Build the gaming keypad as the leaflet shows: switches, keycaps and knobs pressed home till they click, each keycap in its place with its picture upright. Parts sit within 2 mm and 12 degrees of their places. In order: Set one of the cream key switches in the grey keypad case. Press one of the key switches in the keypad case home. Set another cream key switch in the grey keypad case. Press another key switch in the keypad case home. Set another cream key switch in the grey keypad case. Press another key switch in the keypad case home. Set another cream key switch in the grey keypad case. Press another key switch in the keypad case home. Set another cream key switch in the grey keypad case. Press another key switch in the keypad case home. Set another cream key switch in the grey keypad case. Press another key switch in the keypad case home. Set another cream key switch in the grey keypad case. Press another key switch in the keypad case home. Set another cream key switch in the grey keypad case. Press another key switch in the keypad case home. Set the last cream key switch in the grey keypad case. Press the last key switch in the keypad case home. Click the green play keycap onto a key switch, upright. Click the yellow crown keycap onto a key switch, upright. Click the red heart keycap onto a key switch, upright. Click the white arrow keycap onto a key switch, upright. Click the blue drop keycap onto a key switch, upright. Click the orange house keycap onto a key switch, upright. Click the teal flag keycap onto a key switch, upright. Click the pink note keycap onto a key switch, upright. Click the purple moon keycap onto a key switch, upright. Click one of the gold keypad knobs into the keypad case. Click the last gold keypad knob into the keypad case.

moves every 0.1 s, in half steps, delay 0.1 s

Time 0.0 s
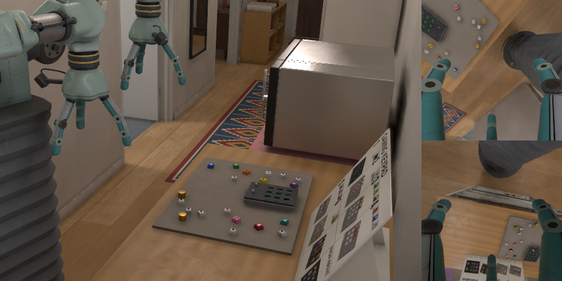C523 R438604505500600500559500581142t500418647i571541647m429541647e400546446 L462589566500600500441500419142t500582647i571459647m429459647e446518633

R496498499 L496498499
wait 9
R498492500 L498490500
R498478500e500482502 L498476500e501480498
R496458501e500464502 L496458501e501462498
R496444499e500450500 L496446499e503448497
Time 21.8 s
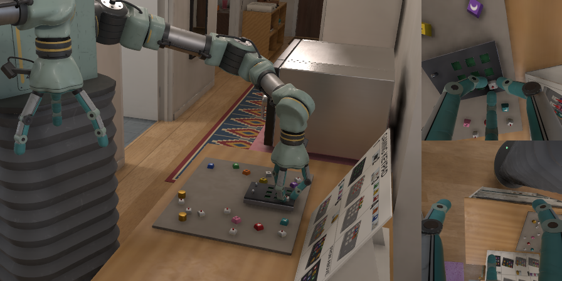C523 R432592477500600500565500576142t500418647i571541647m429541647e382536428 L552661556500600500600500499022t500520647i517491646m484490646e517585615

L497478497t500501500m498499500
Li501499500
hold
hold
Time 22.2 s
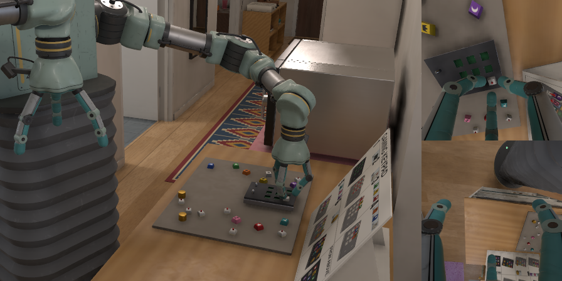C523 R432592477500600500565500576142t500418647i571541647m429541647e382536428 L552658555500600500600500499026t500521647i518490647m482489646e518583616

hold
L496500501t500495500i496502500m504502500
L496502501
L498502500t500495500i496502500m504502500
L498502500t500495500i495503500m504503500
L498504499t500495500m504503500
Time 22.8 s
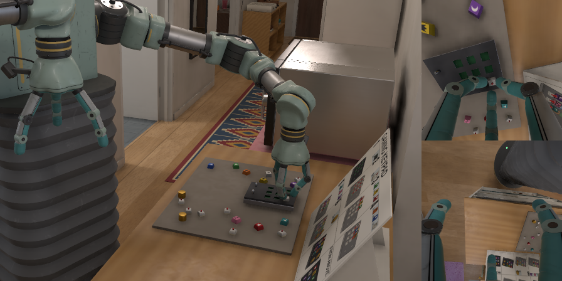C523 R432592477500600500565500576142t500418647i571541647m429541647e382536428 L553659555500600500600500499016t500515647i514492647m486491646e517584615

L496508499t500495500i495503500m504503500
L496508499t500495500i495503500m504502500
L498506500t500495500i495503500m504502500
Lt500501500i500500499m504502500
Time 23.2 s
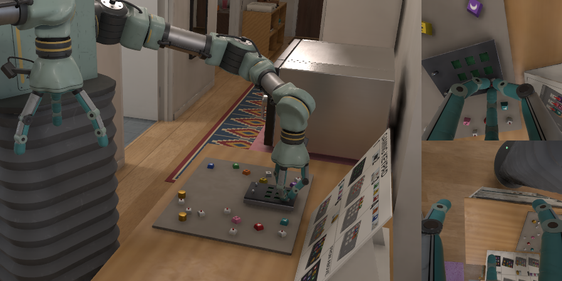C523 R432592477500600500565500576142t500418647i571541647m429541647e382536428 L552660555500600500600500499007t500510647i511494647m490494647e517585615

Lm505503500
Lt500496499i495503498m502501499
Lt500492497i490506496m506503496
Lt500492497i489506495m507504495
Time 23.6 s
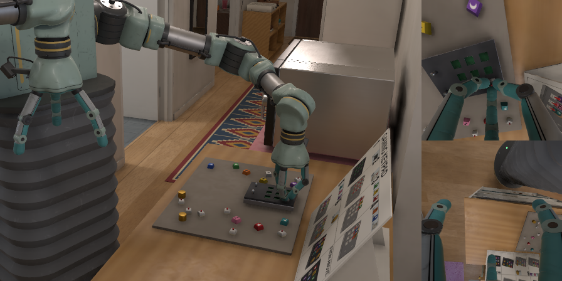C523 R432592477500600500565500576142t500418647i571541647m429541647e382536428 L552661555500600500600500499005t500509647i511494647m492495647e517585615

Lt500493496i489507494
L496496501t500492496i488508493m509505494
L497488503
L497474513500498500500t500497498i492505495m504502496
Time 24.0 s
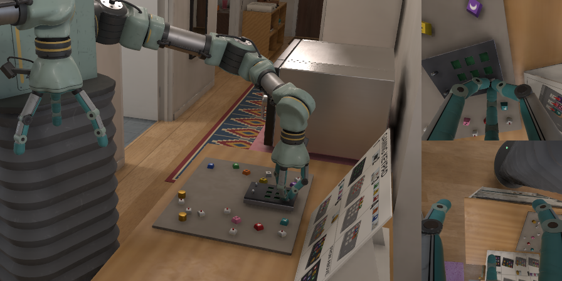C523 R432592477500600500565500576142t500418647i571541647m429541647e382536428 L552660555500600500600500499002t500508646i509494647m493496646e517584615

L498462527500496500500t500508500i503498499m495497500
L498460554500494500500t500515501i512493501m488493502
L500466578500492500500t500514501i512493501m488493502
L502478596500492500500
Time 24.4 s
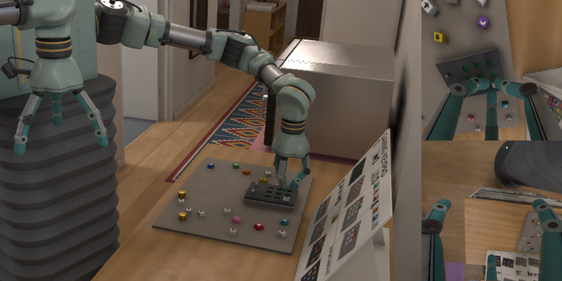C523 R432592477500600500565500576142t500418647i571541647m429541647e382536428 L553654564500600500600500502021t500519647i516491646m484491647e516580623

L504488604500492500500m496498500
L507498605500492500500
L506500603500492500500
L505506598500492500500
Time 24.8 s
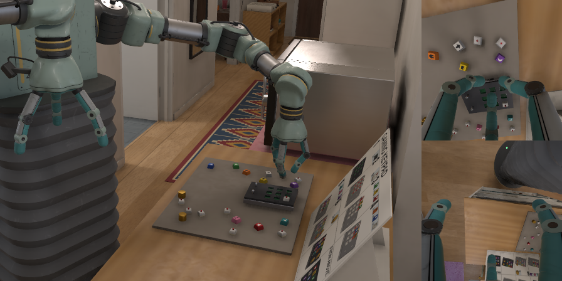C523 R432592477500600500565500576142t500418647i571541647m429541647e382536428 L554653583500600500600500507029t500522647i519489647m481489647e511577637

L503512590500492500500
L500524570500492500500
L497530548500494500500
L497530523502496500500
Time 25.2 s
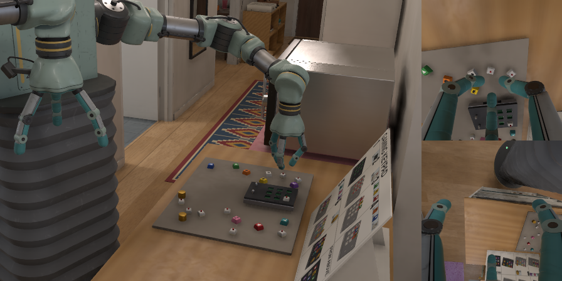C523 R432592477500600500565500576142t500418647i571541647m429541647e382536428 L555657596500600499599500512029t500522647i519489647m481489647e508575644

L498522511
L498512500
hold
hold
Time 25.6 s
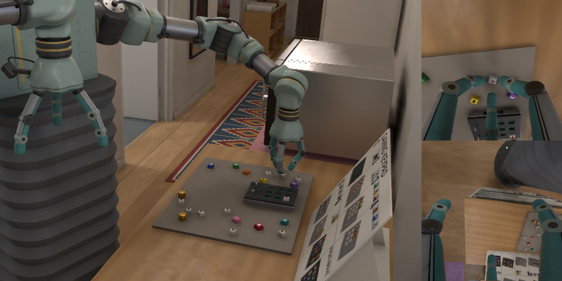C523 R432592477500600500565500576142t500418647i571541647m429541647e382536428 L555661598500600500599500513029t500522647i519489647m481489647e507577644

hold
L498504499
L500514498
L499520496500502500500
L500518498m501500500
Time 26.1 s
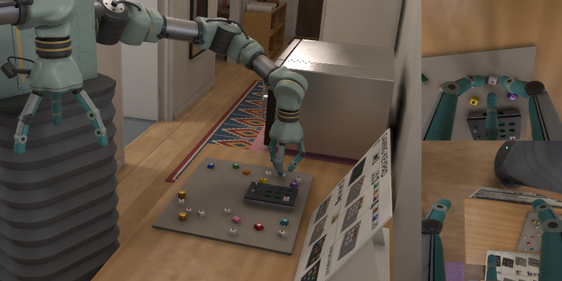C523 R432592477500600500565500576142t500418647i571541647m429541647e382536428 L556663598500600500599500513029t500522647i519489647m481489647e508578643

L498512500t500496499i496503498m505503498
L499508502t500498500i498501500m502501500
Lt500497499i496502499m503502499
Lt500501501i501499501m499499501
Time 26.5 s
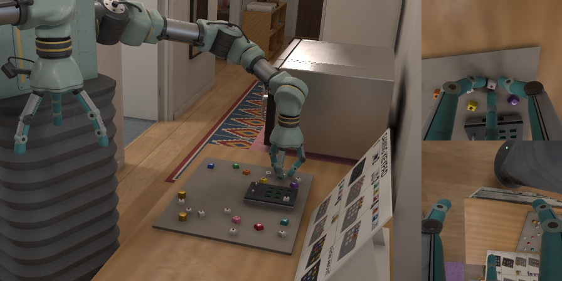C523 R432592477500600500565500576142t500418647i571541647m429541647e382536428 L556666598500600501599500512023t500520646i517490646m483490646e508579642

Li501500501
Lt500496501i497502501m503502501
L498498499
Lt500494500i495503500m505503500
L496498501t500494500i495503500m505503500
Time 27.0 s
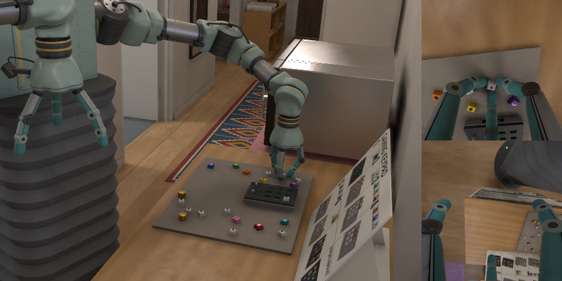C523 R432592477500600500565500576142t500418647i571541647m429541647e382536428 L556666598500600500599500512017t500516647i515492647m485492647e508579642

Lt500498499i497501499m503502499
L496498501t500496497i495503497m505503497
hold
hold
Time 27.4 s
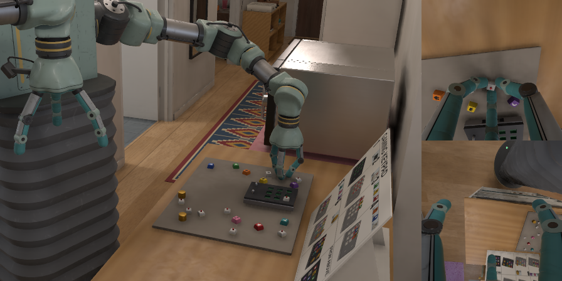C523 R432592477500600500565500576142t500418647i571541647m429541647e382536428 L556666598500600500599500512015t500515647i513492647m487492647e508579642

hold
hold
L498492499
L498486500
L498476500
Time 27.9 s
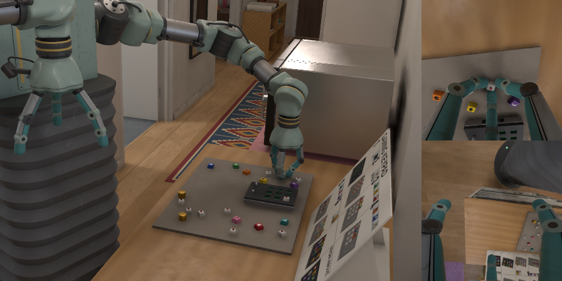C523 R432592477500600500565500576142t500418647i571541647m429541647e382536428 L556666598500600500599500512015t500515646i513492647m487492647e508579642

L496466499500498500500
L495452489500492500500
L492444477500488500500
L486444452500484500500
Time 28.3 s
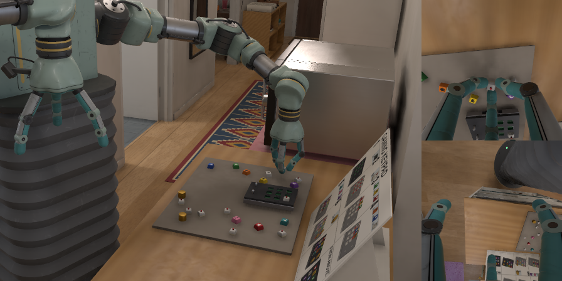C523 R432592477500600500565500576142t500418647i571541647m429541647e382536428 L556658596500600500599500516015t500515646i513492647m487492647e508576644

L481456428500480500500
L478474409500480500500
L477488403500478500500
L474496401500480500500e528516436
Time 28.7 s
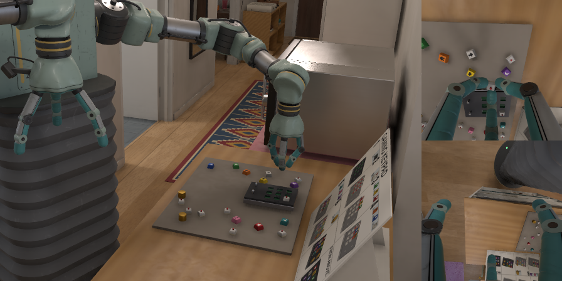C523 R432592477500600500565500576142t500418647i571541647m429541647e382536428 L552653582500600500596500528015t500515646i513492647m487492647e511578637

L475496403500478500500
L476496407500480500500
L477498413500480500500
L484504432500482500500
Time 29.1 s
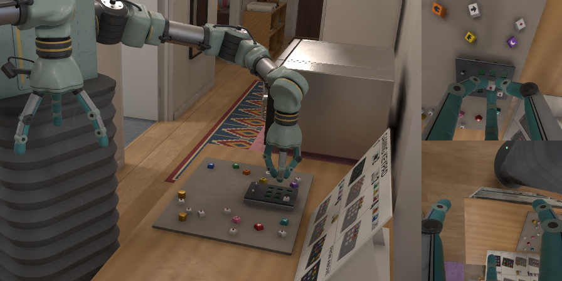C523 R432592477500600500565500576142t500418647i571541647m429541647e382536428 L548653564500600501591500541015t500515646i513492647m487492647e516580625

L489510453498484500500
L492514477498488499500
L496516491
L496514499
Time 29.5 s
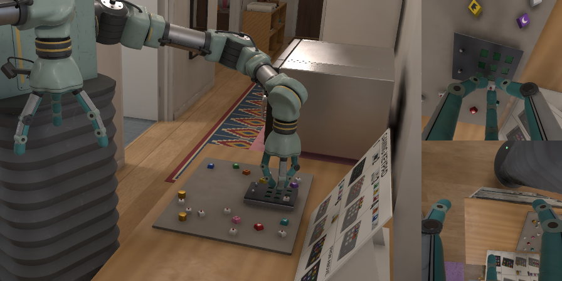C523 R432592477500600500565500576142t500418647i571541647m429541647e382536428 L547656558500600500587500548015t500515646i513492647m487492647e516583621

L496512501500500500500
L496508499
L498504499
Lt500497499i496504498
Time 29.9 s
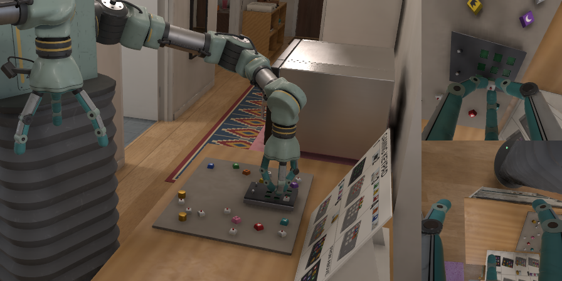C523 R432592477500600500565500576142t500418647i571541647m429541647e382536428 L547658558500600500587500548015t500515646i513492647m487492647e516585620

hold
hold
L494500501
L494504499500502500500
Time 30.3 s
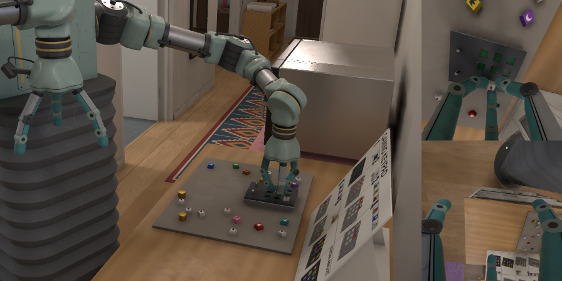C523 R432592477500600500565500576142t500418647i571541647m429541647e382536428 L547658558500600500587500548015t500516647i514493647m487492647e516585620

L496506499
L496508499
L498506499
L496506499
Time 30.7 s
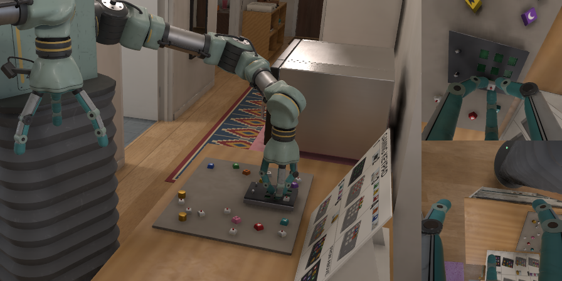C523 R432592477500600500565500576142t500418647i571541647m429541647e382536428 L547660558500600500588500548015t500516647i514493647m487492647e516586620

Lm503503498
L496502501
hold
hold
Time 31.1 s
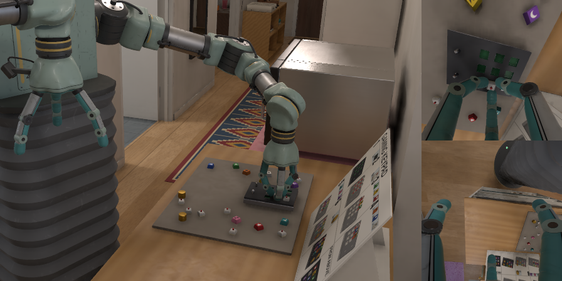C523 R432592477500600500565500576142t500418647i571541647m429541647e382536428 L547661557500600500588500548015t500516647i513493647m487493646e516586620

hold
L498498499t500494498i495503497m505504498
L498500499t500493497i492505496m507505496
hold
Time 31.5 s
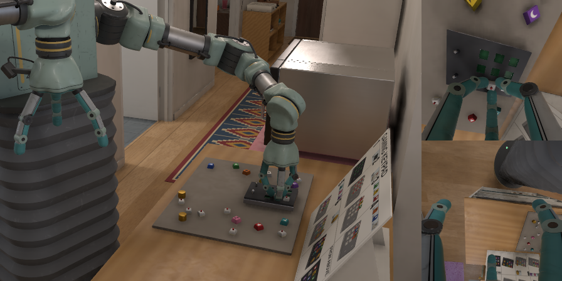C523 R432592477500600500565500576142t500418647i571541647m429541647e382536428 L547661557500600500588500548014t500515647i513493646m487493646e516586619

L498500500t500495498i494504497m506504497
Lt500498499i498501499m502501499
Lt500501500i501500500m499499500
Lt500503500i502499500m498499500
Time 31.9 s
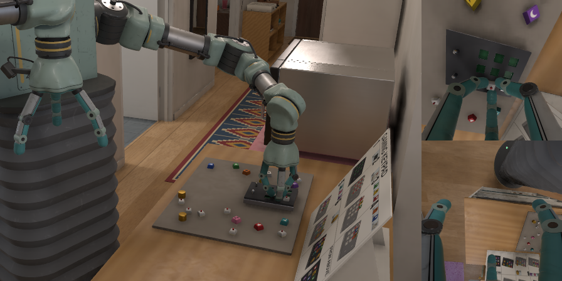C523 R432592477500600500565500576142t500418647i571541647m429541647e382536428 L547661557500600500588500548015t500516647i514492647m487492646e516586619

Lt500504500i503499500m497499500
hold
Li502499500
L496496501t500502501
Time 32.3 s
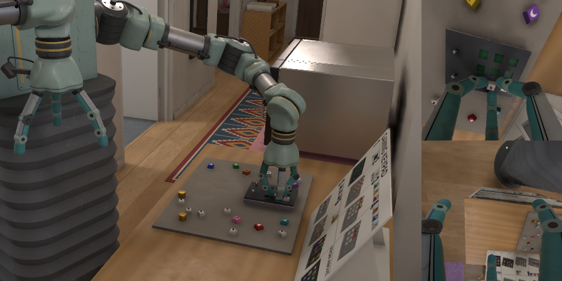C523 R432592477500600500565500576142t500418647i571541647m429541647e382536428 L547661557500600500588500548019t500518646i515492646m485492646e516586619

L496490501t500504501i504498500m497498500
L496482499t500505501i503498500
L495476497t500503500
Lt500500499i500499500
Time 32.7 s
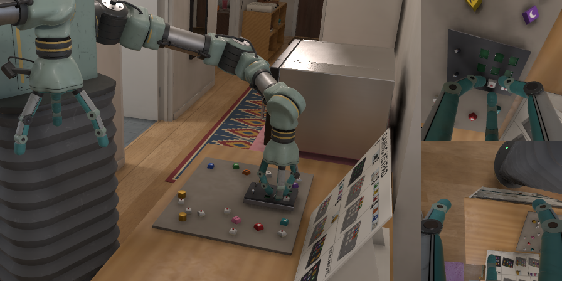C523 R432592477500600500565500576142t500418647i571541647m429541647e382536428 L547659557500600500588500548027t500523647i519490646m482490646e516585620

hold
L496496501t500499500
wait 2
Lt500495500i496502500m504502500
L498500500
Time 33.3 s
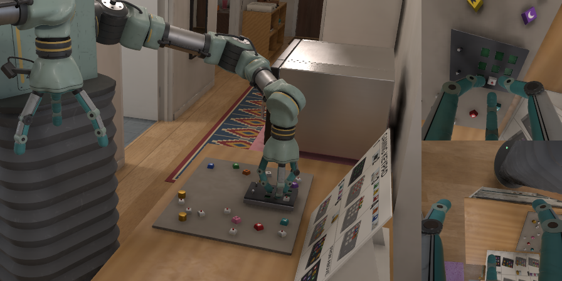C523 R432592477500600500565500576142t500418647i571541647m429541647e382536428 L546658557500600500588500548026t500521647i518489646m482490646e516585620

L498502500t500495500
L496504501t500495500i496502500m504502500
L496506501t500495500i496502500m504502500
L496508501t500495500i496502500m504502500
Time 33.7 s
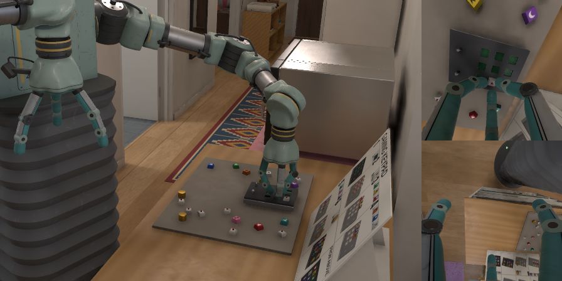C523 R432592477500600500565500576142t500418647i571541647m429541647e382536428 L546660557500600500588500548013t500513647i513492646m487492646e516585620

L498508500t500495500i496503500m504502500
L498506500t500495500i496503500m504502500
Lt500495500i496503500m504502500
Lt500494500i500501500m500501500
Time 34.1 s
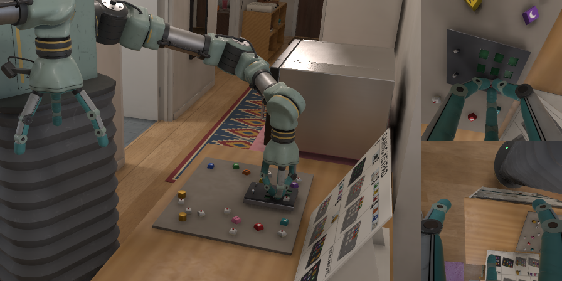C523 R432592477500600500565500576142t500418647i571541647m429541647e382536428 L547661557500600500588500548006t500509647i510494647m490494647e516586620

Lt500497498i496503498m503503498
Lt500494496i492505495m507505495
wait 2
L496496499
L491486498t500495497
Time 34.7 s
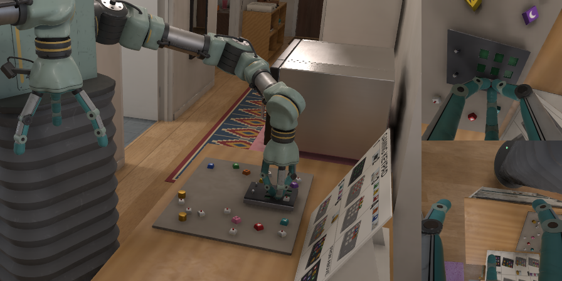C523 R432592477500600500565500576142t500418647i571541647m429541647e382536428 L547660557500600500588500548004t500509647i510495647m491495646e516586619

L482472494500496500500t500499498i497502497m503501498
L467462489500492500500t500508500i506496500m493496501
L442460479500490500500t500514501i512493501m488493502
L419466470500490500500t500513501i511493502
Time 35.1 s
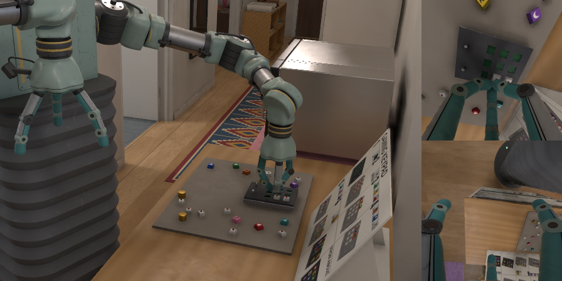C523 R432592477500600500565500576142t500418647i571541647m429541647e382536428 L542655555500600500586500551012t500515646i512493645m488493646e516584621

L403476464500488500500m493495501
L399488463500488500500
L399502463500488500500
L405514465500488502500
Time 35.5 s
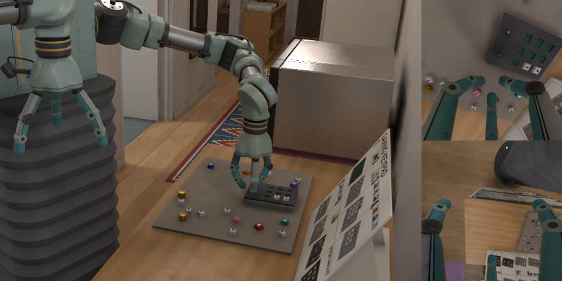C523 R432592477500600500565500576142t500418647i571541647m429541647e382536428 L526653549501600500582500557028t500522646i519489647m481489647e516585620

L428526472500488502500i501500500
L450534481500490502500
L473532492500494500500
L487524497
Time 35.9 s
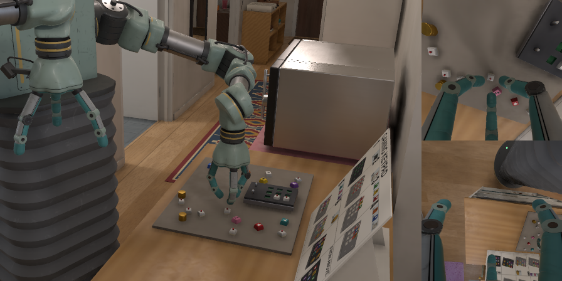C523 R432592477500600500565500576142t500418647i571541647m429541647e382536428 L513659545500600500578500563029t500522646i519489647m481489647e515592615

L496514501
hold
hold
hold
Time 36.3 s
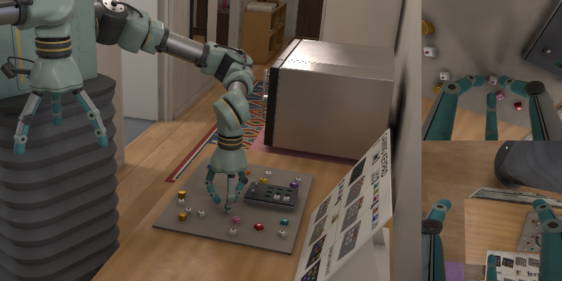C523 R432592477500600500565500576142t500418647i571541647m429541647e382536428 L513661544500600500578500563029t500522646i520489647m481489647e515593615

hold
hold
hold
L500496502
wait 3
L500508498500496500500i499500500m500501500
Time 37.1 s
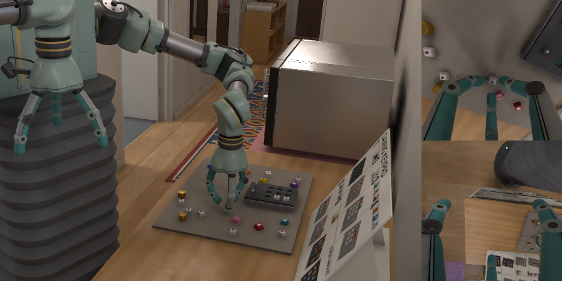C523 R432592477500600500565500576142t500418647i571541647m429541647e382536428 L514661545500600500578500563029t500522646i520489647m481489647e515593615

L501516498500492500500t500497499i495503498m504503498
L501524498t500498500i498501500m501501500
L500522498t500497499i496502498m504502498
L498516500t500500501i501499501m499500501
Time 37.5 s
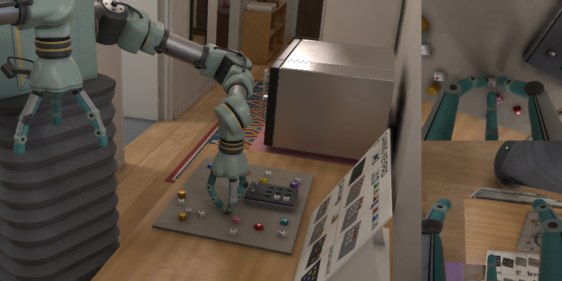C523 R432592477500600500565500576142t500418647i571541647m429541647e382536428 L514665544500600500576500565023t500520646i517490646m483490646e514595614

L496510501
hold
hold
hold
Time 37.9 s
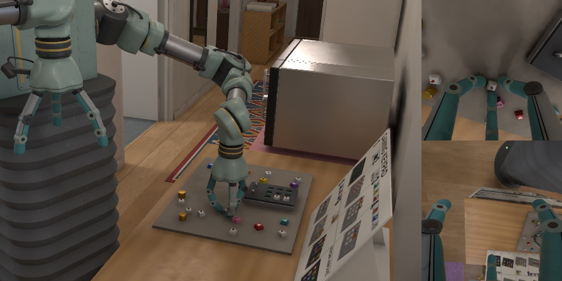C523 R432592477500600500565500576142t500418647i571541647m429541647e382536428 L514666544500600500576500565025t500521647i517490647m482490647e514596614

Lt500494500i496503500m504502500
L498498500
Lt500494500i495503500m505502500
Lt500494500i495503500m505502500
Lt500497498i496502498m503502498
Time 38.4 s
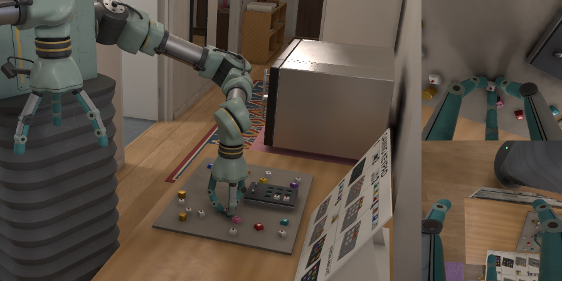C523 R432592477500600500565500576142t500418647i571541647m429541647e382536428 L514666544500600500576500565016t500515648i514492648m486492647e514596614

Lt500496498i495503497m504503497
L498500500
hold
hold
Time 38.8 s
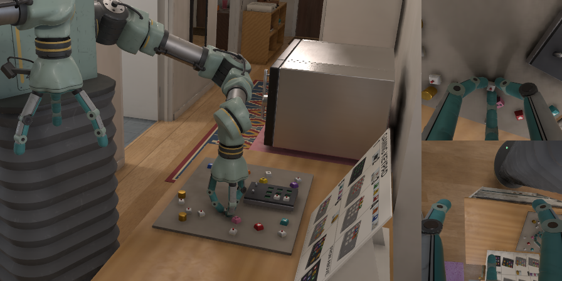C523 R432592477500600500565500576142t500418647i571541647m429541647e382536428 L514666544500600500576500565015t500515647i514492647m486492646e514596614

L498494500
L498488499
L498476500
L500466502
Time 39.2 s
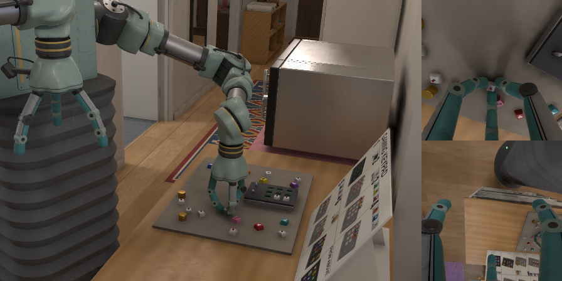C523 R432592477500600500565500576142t500418647i571541647m429541647e382536428 L514665544500600500576500565015t500515647i514492647m486492646e514596614

L512454507500506500500
L530444515500510500500
L559446533500516500500
L584454552500518500500
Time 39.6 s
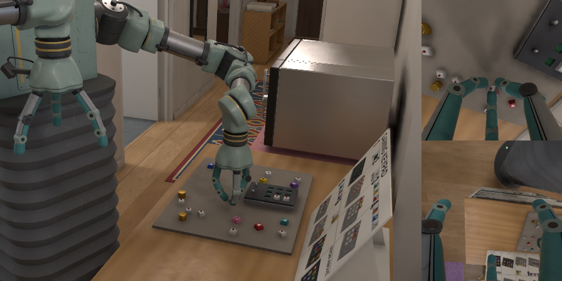C523 R432592477500600500565500576142t500418647i571541647m429541647e382536428 L519656547500600500579500561015t500515647i514492647m486492646e516589617

L599474561500520500500
L597488561500520500500
L578504549500518500500
L554510536500514498500
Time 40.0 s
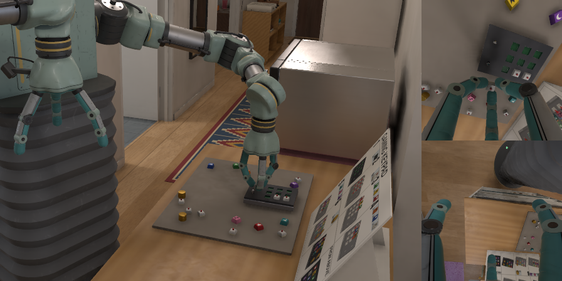C523 R432592477500600500565500576142t500418647i571541647m429541647e382536428 L537653557499600500586501551015t500515647i513492647m486492646e515583624

L525516519501510498500
L508516508
L498514500
L498512499
